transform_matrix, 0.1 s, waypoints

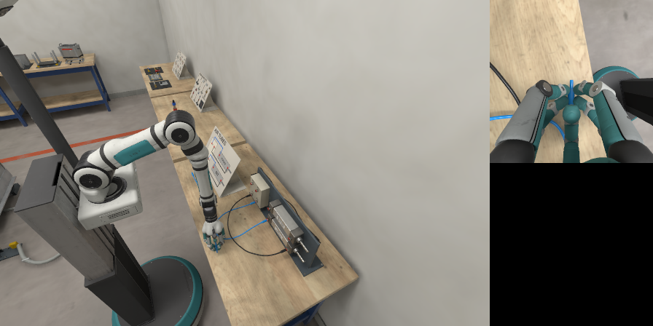R 415 -200 48, -8 -43 -90, -44 82 -36, 17, tips 0 -18 146, 18 -5 147, 6 9 142, 12 -17 93, -12 -4 143. Base. Camera 292 -776 1090, 33 68 -65, 90 -43 1
matrix: -0.896 -0.438 -0.077 0.415 -0.366 0.825 -0.431 -0.200 0.252 -0.358 -0.899 0.048; gripper: 0.017; thumb: 0.000 -0.018 0.146; index: 0.018 -0.005 0.147; middle: 0.006 0.009 0.142; ring: 0.012 -0.017 0.093; little: -0.012 -0.004 0.143
base: 0.000 0.000 0.000

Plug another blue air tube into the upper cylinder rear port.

matrix: -0.895 -0.438 -0.086 0.421 -0.363 0.826 -0.432 -0.203 0.261 -0.355 -0.898 0.072; gripper: 0.003; index: 0.018 -0.006 0.147; middle: 0.000 0.003 0.137; little: -0.006 0.000 0.140
base: -0.001 0.001 0.000
